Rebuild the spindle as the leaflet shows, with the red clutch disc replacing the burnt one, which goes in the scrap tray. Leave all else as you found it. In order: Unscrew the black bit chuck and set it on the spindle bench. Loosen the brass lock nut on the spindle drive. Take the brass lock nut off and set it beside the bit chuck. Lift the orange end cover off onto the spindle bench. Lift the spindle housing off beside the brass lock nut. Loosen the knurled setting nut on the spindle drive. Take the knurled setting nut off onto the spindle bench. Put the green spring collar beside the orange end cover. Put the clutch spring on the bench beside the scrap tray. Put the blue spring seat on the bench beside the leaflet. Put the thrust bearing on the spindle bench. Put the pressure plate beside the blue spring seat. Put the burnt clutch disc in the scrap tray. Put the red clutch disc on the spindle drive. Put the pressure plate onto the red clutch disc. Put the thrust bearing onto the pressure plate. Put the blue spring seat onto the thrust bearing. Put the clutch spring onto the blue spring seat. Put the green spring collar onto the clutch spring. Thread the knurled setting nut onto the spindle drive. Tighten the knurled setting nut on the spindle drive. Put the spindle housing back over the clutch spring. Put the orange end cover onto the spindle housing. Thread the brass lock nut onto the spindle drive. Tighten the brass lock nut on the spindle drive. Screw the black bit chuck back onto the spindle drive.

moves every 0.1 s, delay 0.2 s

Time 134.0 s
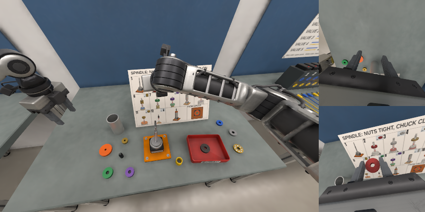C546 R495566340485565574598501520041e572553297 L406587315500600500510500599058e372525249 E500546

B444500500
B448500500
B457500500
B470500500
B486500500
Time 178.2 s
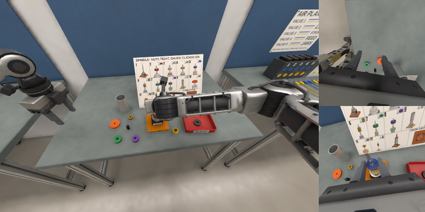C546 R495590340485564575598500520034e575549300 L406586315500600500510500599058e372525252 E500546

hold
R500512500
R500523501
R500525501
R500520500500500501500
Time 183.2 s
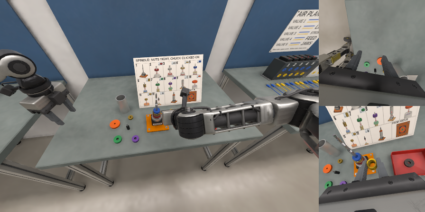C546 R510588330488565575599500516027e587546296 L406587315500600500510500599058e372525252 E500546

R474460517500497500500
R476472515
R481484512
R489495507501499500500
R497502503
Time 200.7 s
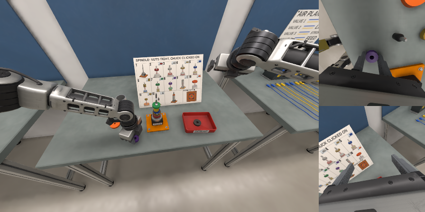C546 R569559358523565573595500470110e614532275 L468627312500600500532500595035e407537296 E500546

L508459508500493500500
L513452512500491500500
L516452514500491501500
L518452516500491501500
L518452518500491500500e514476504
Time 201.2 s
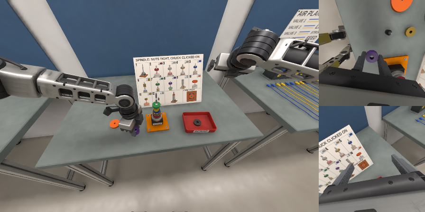C546 R569559358523565573595500470110e614531275 L472608316500600500521500598035e408526297 E500546

L519452520500491500500e517475504
L521453522500491500500e522478505
L523457524500491500500e524482505
L523460524500491500500e527484505
L523463523500491500500
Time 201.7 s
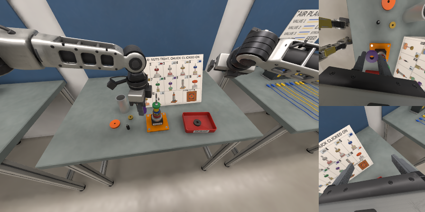C546 R569559358523565573595500470110e614531275 L483582327500600500504500600035e419514299 E500546

L522469522500492500500
L518485517500495500500
L513500512501497500500
L506508506501498500500
L501508502
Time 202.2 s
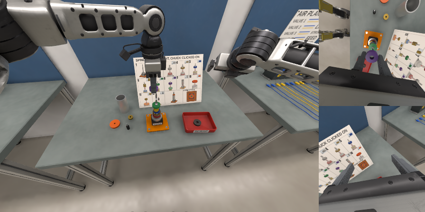C546 R568559358523565573595500470110e614531275 L494568338500600499491501600035e433511302 E500546

L499506500
L500504499
L500503499
L500501500
hold
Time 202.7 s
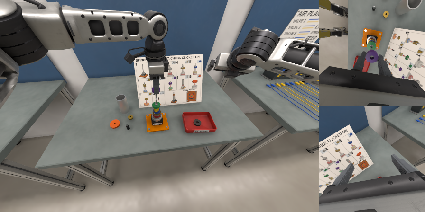C546 R569559358523565573595500470110e614531275 L495571339500600500489500599035e433512302 E500546

hold
L500506499
L500513499
L499520499
L500525500
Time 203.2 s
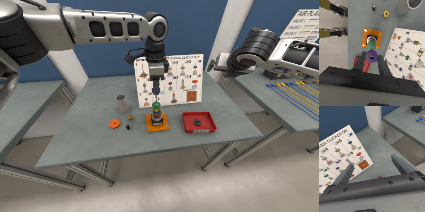C546 R569559358523565573595500470110e614531275 L495573338500600500489500599035e433513303 E500546

L499526500e500509502
L499522500
L500513500
L500506500
hold
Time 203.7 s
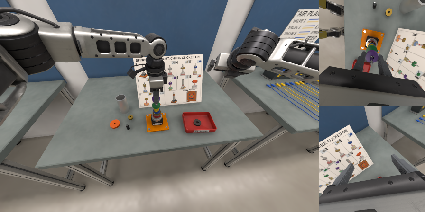C546 R569559358523565573595500470110e614531275 L494585338500600500489500599035e433518304 E500546

hold
L500500500
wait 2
L501502500
L502504499
L501505499
L500506500
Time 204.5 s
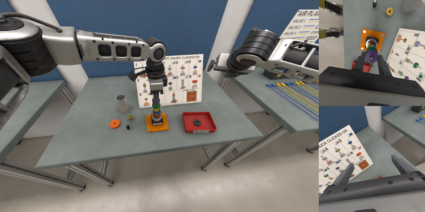C546 R569559358523565573595500470110e614531275 L495586338500600500489500599035e433519304 E500546

L500506500
L500506500
hold
L500500500
hold
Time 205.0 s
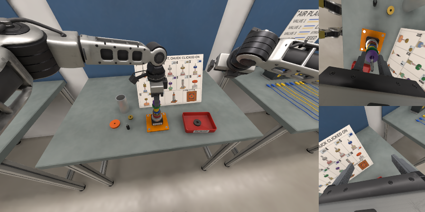C546 R569559358523565573595500470110e614531275 L495589338500600500489500599035e433520304 E500546

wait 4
L501500499499522500500
L500500499499545500500
L501500499499554500500e499504500
L501500499499554500500
L501500499499554500500
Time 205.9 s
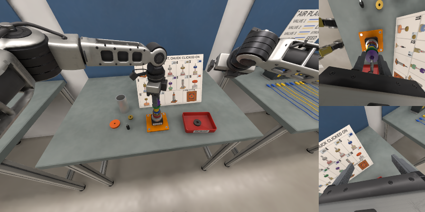C546 R569559358523565573595500470110e614531275 L495589338500600500541500591035e433522304 E500546

L500500499499554500500e501503501
L500500499499553500500
L500500499499553501500
L500500499499554501500
L500500499499554501500e501502500
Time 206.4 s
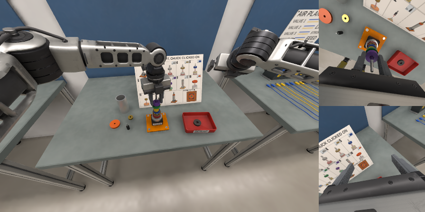C546 R569559358523565573595500470110e614531275 L495589338500600500599500515035e432524304 E500546

L500500499499554501500
L500500499500554501500
L500500499500554501500e501500500
L500500500500554501500
L500500500500554501500
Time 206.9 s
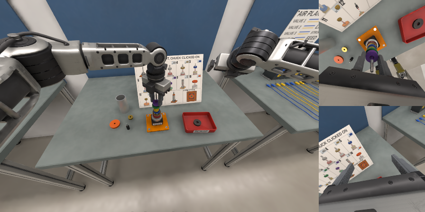C546 R569559357523565573595500470110e614531275 L495589338500600500565500424035e432525304 E500546

L500500500500554500500
L500500500500554500500e499501500
L500500500500554500500
L500500500500554500500
L500500500500554500500e500499500
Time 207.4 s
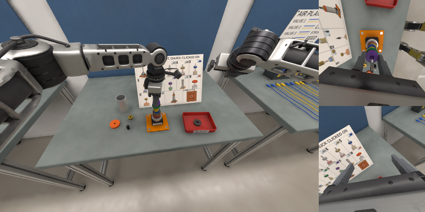C546 R568559358523565573595500470110e614532275 L495590338499600500471500404035e432528305 E500546

L500500500500553500500
L500500500500553500500
L500500500500554500500
L500500500500554500500e500499500
L500500500500554500500
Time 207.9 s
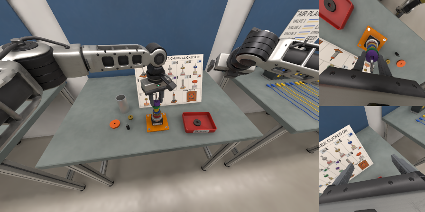C546 R569559358523565573595500470110e614531275 L495589338500600501404500474035e431528304 E500546

L500500500500554500500
L500500500500554500500
L501500500500550500500e500501500
L501500500500531500500
L501500500500511500500
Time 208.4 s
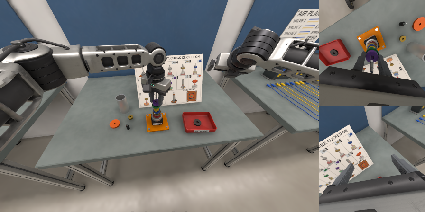C546 R569559358523565573595500470110e614531275 L495589338500600500425500566035e431529304 E500546

hold
hold
L500500500500478500514
L500500500500456500512
L500500500500447500500e501496500
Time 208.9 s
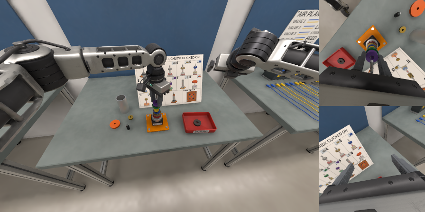C546 R569559358523565573595500470110e614532275 L495590338501600501423500564049e431529304 E500546

L500500500500446500500
L500500500500446500500
L500500499500446500500
L500500500500446500500e501497500
L500500500500446500500
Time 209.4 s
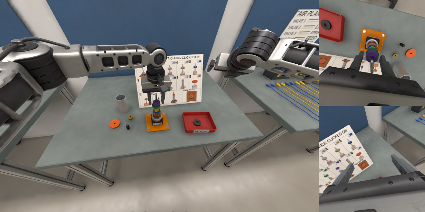C546 R569559358523565573595500470110e614531275 L495589338500600501405500469047e431528304 E500546

L500500500500446500500
L499501500500446500500e501497500
L500500500500446500500
L500499500500446500500
L500500500500446500500e501497500
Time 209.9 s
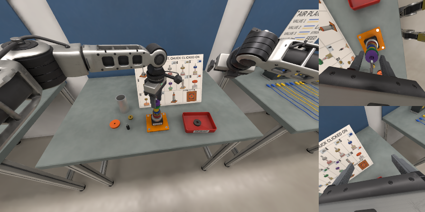C546 R569559357523565573595500470110e614531275 L495589338499600501475500403047e432527304 E500546

L499500500500446500500
L500500500500446500500
L500500500500446500500e501498500
L500500500500446500500
L500500500500446500500
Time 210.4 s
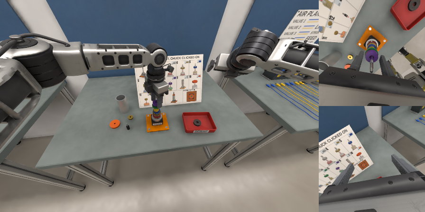C546 R569559358523565573595500470110e614531275 L495590338499600500569501428047e432526304 E500546

L500500500500446500500e499496499
L500500500500447500500
L500500500501447500500
L500501500500446500500e499496499
L500501500500446500500
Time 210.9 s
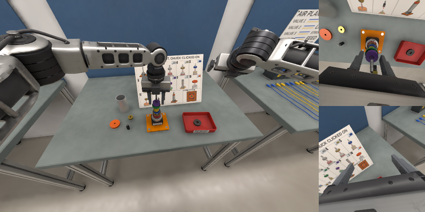C546 R569559358523565573595500470110e614531275 L495590338499600500598501519047e432525304 E500546

L501500500500446500500
L500500500501446500500e499495499
L500499500501446500500
L500499500500446500500
L500500500500450499500e499495499
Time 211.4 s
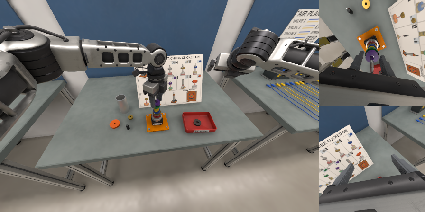C546 R569559358523565573595500470110e614531275 L495590338500600500535500594047e433522304 E500546

L499501500500469500500
L499500500500492500475
L500500500500521500500
L500500500500543500500
L501500499500553500500e499503500
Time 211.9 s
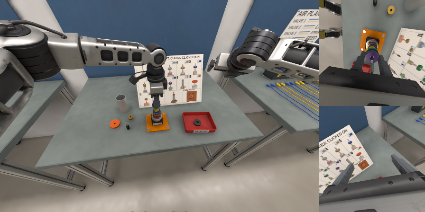C546 R569559358523565573595500470110e614531275 L495590338500600500502500600035e433521304 E500546

L501500499500554500500
L501500499500554500500
L501500499500554500500e499503500
L500500499499555500500
L500500499499555500500
